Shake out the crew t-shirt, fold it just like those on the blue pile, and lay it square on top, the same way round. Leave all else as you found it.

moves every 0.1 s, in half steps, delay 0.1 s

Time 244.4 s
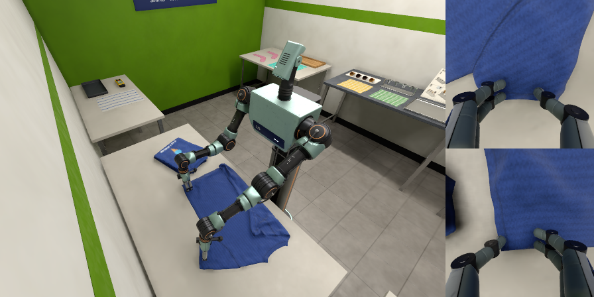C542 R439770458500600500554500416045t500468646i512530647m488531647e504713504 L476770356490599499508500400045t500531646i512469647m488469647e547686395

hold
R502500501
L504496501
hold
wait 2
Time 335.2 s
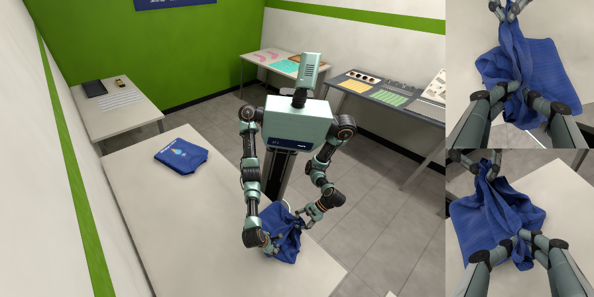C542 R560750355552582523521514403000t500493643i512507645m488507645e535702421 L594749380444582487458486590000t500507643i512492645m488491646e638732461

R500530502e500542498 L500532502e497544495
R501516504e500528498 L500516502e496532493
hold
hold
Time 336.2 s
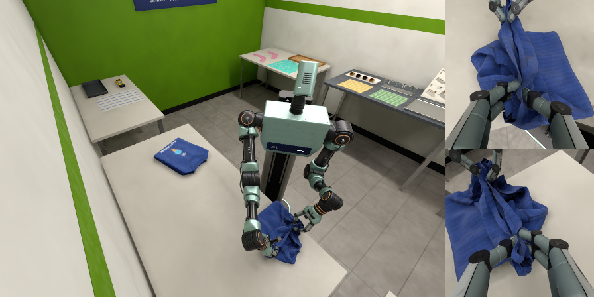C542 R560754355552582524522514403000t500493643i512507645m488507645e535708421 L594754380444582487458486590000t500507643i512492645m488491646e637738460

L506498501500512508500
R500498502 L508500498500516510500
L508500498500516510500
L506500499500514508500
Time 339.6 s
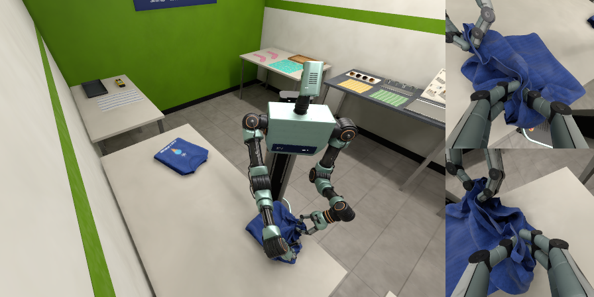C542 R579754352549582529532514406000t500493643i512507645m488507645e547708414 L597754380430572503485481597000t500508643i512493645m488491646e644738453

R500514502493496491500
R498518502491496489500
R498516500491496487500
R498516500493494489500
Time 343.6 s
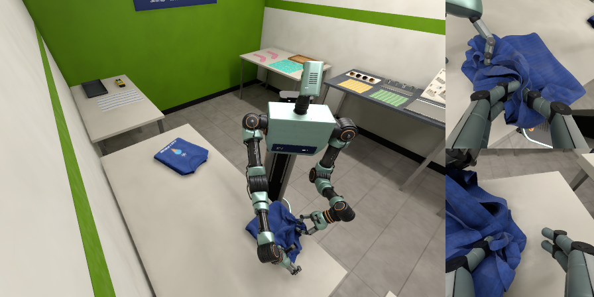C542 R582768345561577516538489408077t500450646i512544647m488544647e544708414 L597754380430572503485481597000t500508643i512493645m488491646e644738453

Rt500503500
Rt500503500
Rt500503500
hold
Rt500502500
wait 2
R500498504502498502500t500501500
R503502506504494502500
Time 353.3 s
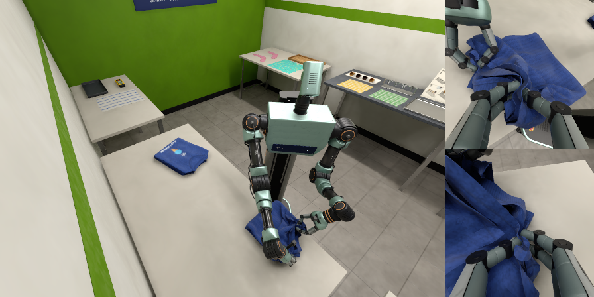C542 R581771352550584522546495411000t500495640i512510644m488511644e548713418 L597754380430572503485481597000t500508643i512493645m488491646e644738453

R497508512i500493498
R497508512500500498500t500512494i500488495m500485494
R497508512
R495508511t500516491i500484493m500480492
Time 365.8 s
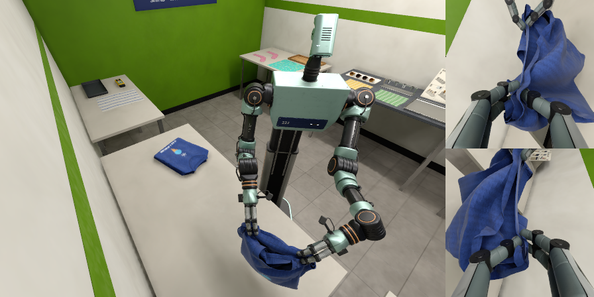C542 R526680339503554416475419448000t500496642i512509646m488509646e531693454 L564680316412542476524581553000t500507643i512493645m488492646e633669407

R489498507490512505500 L476498486490504503500
R491498509490512505500 L477496488490504505500
R491498509492510505500 L479498492490504505500
R493496509492510505500 L481496494490504503500
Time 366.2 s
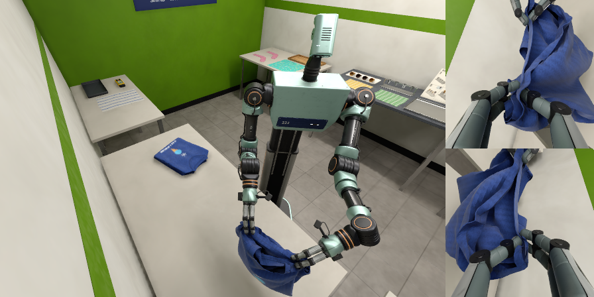C542 R524680340495548413474415455000t500496642i512509646m488509646e535695458 L559680313411538476523585547000t500507643i512493645m488492646e631666405

R493498509492510505500 L481498494492502503500
R495498509492508505500 L481496494492502503500
R495498509494508505500 L483498496494502503500
L492496499496502502500
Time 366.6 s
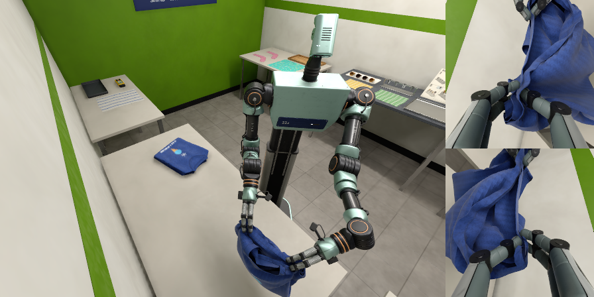C542 R522680341488544411474412460000t500496642i512509646m488509646e539695461 L555680311409535476523588542000t500507643i512493645m488492646e630662402

hold
hold
L502498504
hold
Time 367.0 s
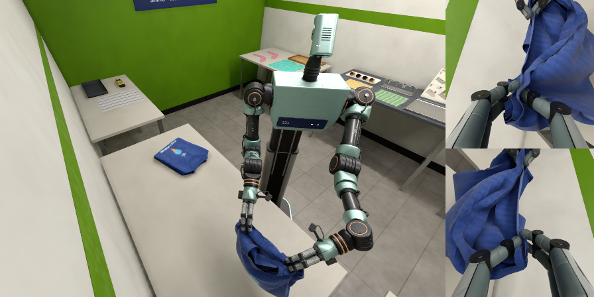C542 R522680341487544411474412461000t500496642i512509646m488509646e539695461 L554680311409534476522588541000t500507643i512493645m488492646e630662402

hold
hold
L503496506
hold
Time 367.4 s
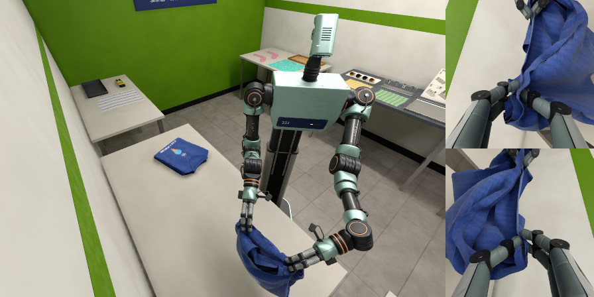C542 R522680341487544411474412461000t500496642i512509646m488509646e539695461 L554680311409534476522588541000t500507643i512493645m488492646e630662402

hold
L500496504
hold
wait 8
B500501498
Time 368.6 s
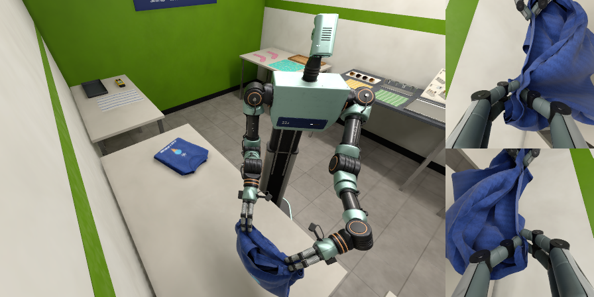C542 R522680341487544411474412461000t500496642i512509646m488509646e539695461 L554680311409534476522588541000t500507643i512493645m488492646e630662402

B500502493
B501504485
B501507477
B502509469
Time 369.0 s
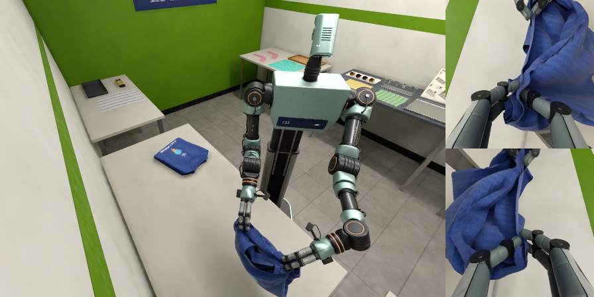C542 R519680343484544411473412461000t500496642i512509646m488509646e540695462 L550680312408534478523588541000t500507643i512493645m488492646e629662402

B502511461
B503513454
B503516447
Ri500492496 Lt500490496 B504517443
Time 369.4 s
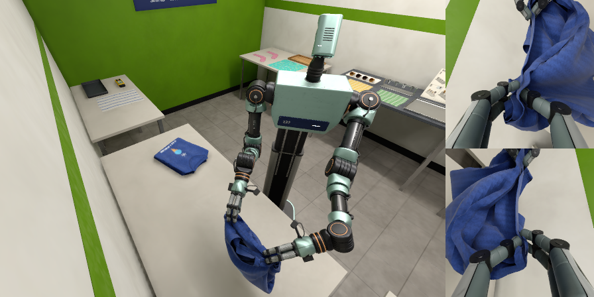C542 R506680353473544414468412465000t500496642i512509646m488509646e542695468 L533680318406534491529588537000t500507643i512493645m488492646e622662396

B504518435
B505520429
B505522424
B505523422
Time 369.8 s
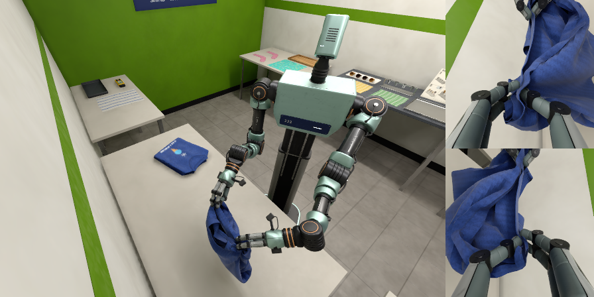C542 R489680370457544421462412472000t500496642i512508646m488509646e547695477 L509680331406534509535588531000t500507644i512493646m488492646e611662390

B505523418
B506524414
B506525411
B506525413
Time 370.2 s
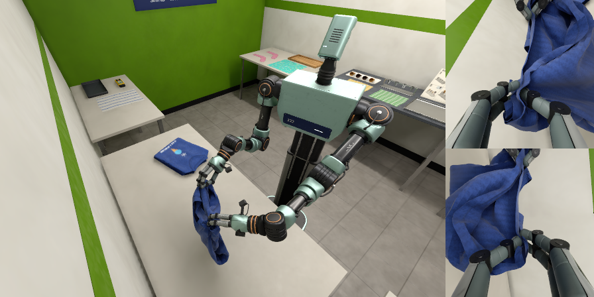C542 R475680392441544432457412481000t500496642i512508645m488509646e553695483 L487680350410534529541588523000t500507644i512493646m488492646e601662387

B506526410
B507526409
B507526410
B506525413
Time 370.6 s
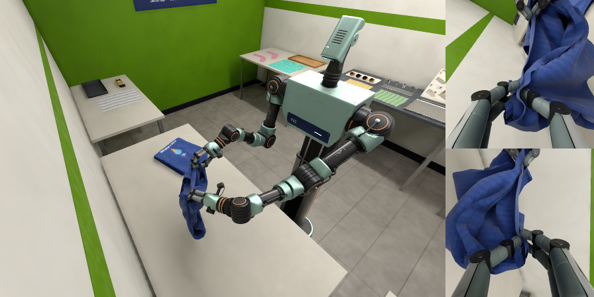C542 R464680426424544451453412493000t500496642i512508645m488509646e566695492 L463680382422534553546588510000t500507644i512493646m488492646e581662385

B505524415
B505523419
Ri500492497 B506522422
B505522425
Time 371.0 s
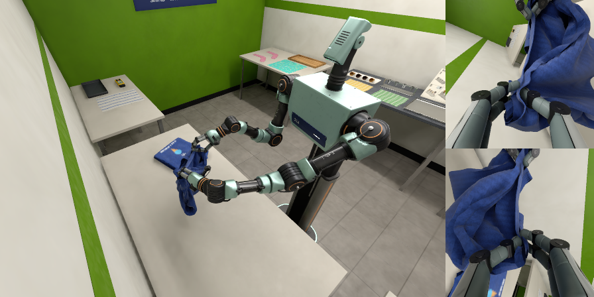C542 R463680452416544468453412503000t500496642i512508645m488509646e574695495 L453680409435534568547588501000t500507644i512493646m488492645e571662387

B505520430
B504518437
B504517440
B503515448
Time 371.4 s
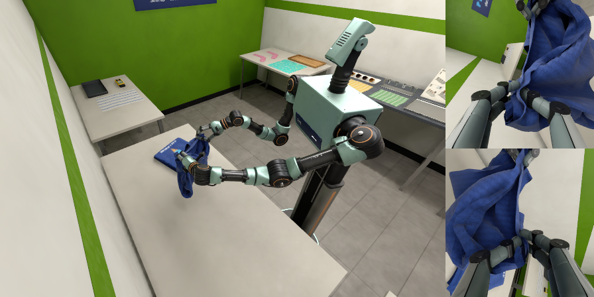C542 R466680476411544485455412512000t500496642i512508646m488509646e584695496 L448680436449534579546588492000t500507644i512493646m488492645e559662392

B503513454
B502511462
B501509470
B501506478
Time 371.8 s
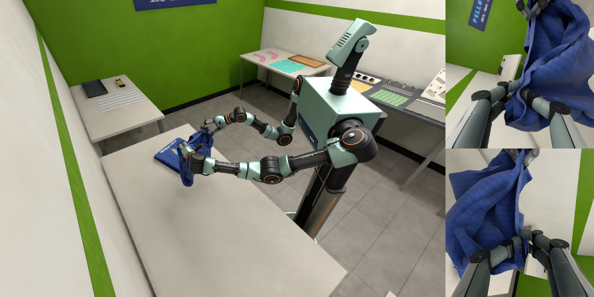C542 R470680491410544496456412518000t500496642i512508646m488509646e591695496 L447680453459534585545588486000t500507644i512493645m488492645e551662396

B501504485
B501502492
hold
Lm500509497
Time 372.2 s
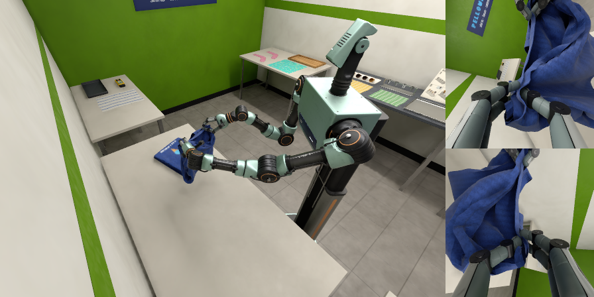C542 R472680495410544500457412519000t500496642i512508646m488509646e593695496 L448680459463534586544588484000t500507644i512493645m488492645e549662398

hold
hold
Lt500489495i500508497
R502500498 L504500498
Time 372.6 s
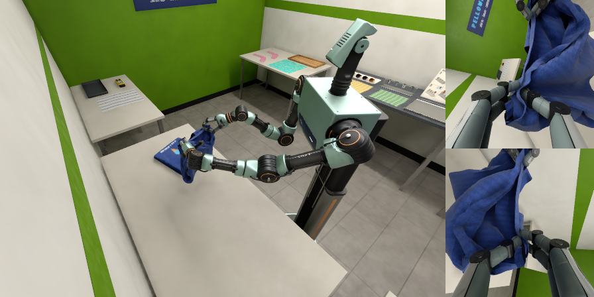C542 R472680495410544500457412519000t500496642i512508646m488509646e593695496 L448680459462534586544588484000t500508644i512493646m488492646e549662398

R502512500e496514500 L504512498i500509496e496510498
R502530500e496532502 L504530500m500509496e496528500
R504546500e498546502 L504546500e496540500
R502550498e500546500 L502550500e496542498
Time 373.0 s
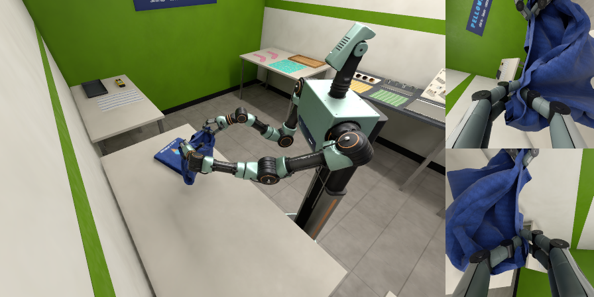C542 R472684495410544500457412519000t500496642i512508646m488509646e593698496 L448685459462534586544588484000t500508644i512493646m488492646e549665398

R502550498e502546500 L502548498e496540498
R504542498e498544500 L504540498e496540498
R504526500e492538500 L504524498e496536500
hold
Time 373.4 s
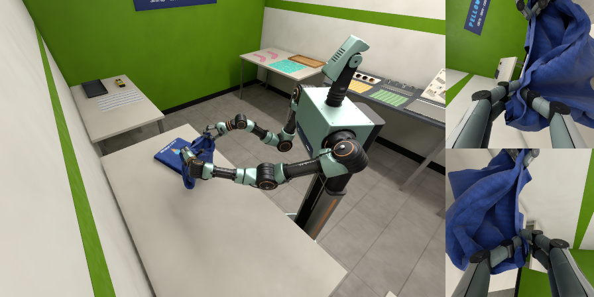C542 R472694495410544500457412519000t500496642i512508646m488509646e594708496 L447695459462534586544588484000t500508644i512493646m488493646e549675398

hold
hold
hold
hold
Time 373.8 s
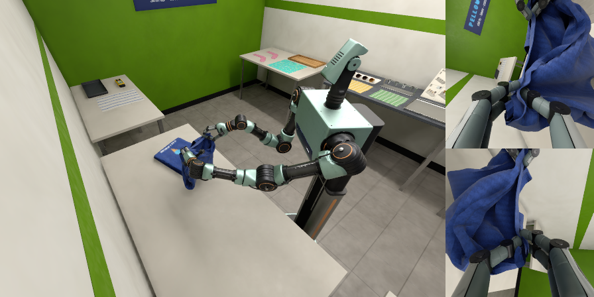C542 R472695495410544500457412519000t500496642i512508646m488509646e593710496 L448695459462534586544588484000t500508644i512493646m488493646e549677398

R502498498
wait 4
R510506494498498498500 L512504495498500498500
R516514491496496496500 L519514489496500494500
R523520487496496494500 L523520487496500492500
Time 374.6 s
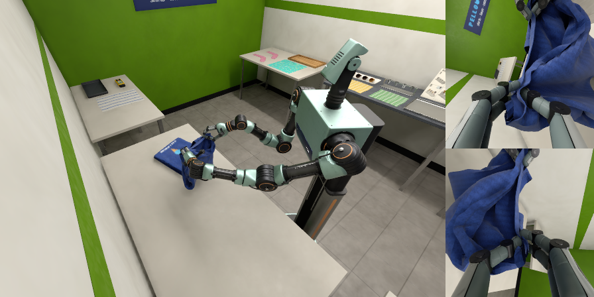C542 R472695495410544499457412520000t500496642i512508646m488509646e593710496 L448695458463535586545588484000t500508644i512493646m488493646e549678398

R523518487496496492500 L523518487496500492500
R525522485494496492500 L525522485496500492500
R525524485494494492500 L525522483496502492500
R525526485494494492500 L527524483496502490500
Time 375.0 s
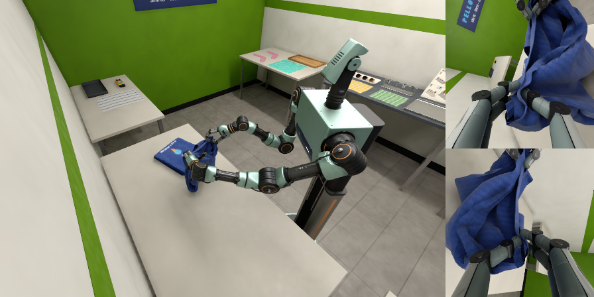C542 R477701492413549494451416521000t500495642i512508646m488509646e598711495 L453701455465540585550584481000t500508644i512493646m488493646e553683397

R525524483492494490500 L527524483494502490500
R527526483492496490500 L529528483494500490500
R529528481492494490500 L529528481494502490500
R531530481492494490500 L531532479495502488500
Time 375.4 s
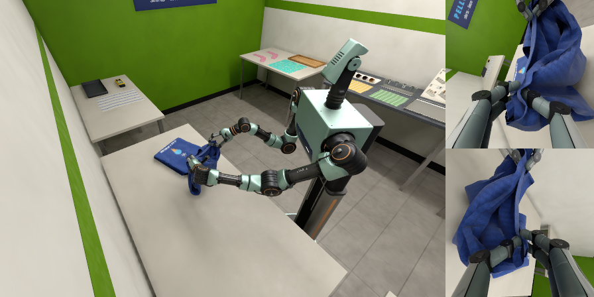C542 R482707488417554489445420523000t500495642i512508646m488509646e602711495 L458707452469545584556580478000t500508644i512493646m488492646e556686396

R531530481492494490500 L531528479495502488500
R531532481493494488500 L533532480495502488500
R531534481493492488500 L531532479493502488500
R533534480493492488500 L533534480493502488500
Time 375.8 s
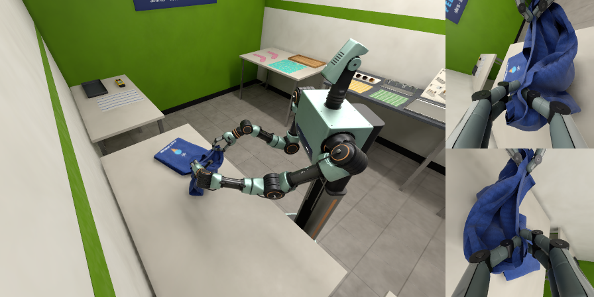C542 R488713484422560482437426525000t500495642i512508646m488509646e606712495 L464714447474551582562574474000t500508644i512494646m488492646e559690394

R533534480493494488500 L533532480493502488500
R533534480491494488500 L535536480493502488500
R535536480491494488500m500489496 L533536478493502488500
R535536480491494488500 L533534478493502488500
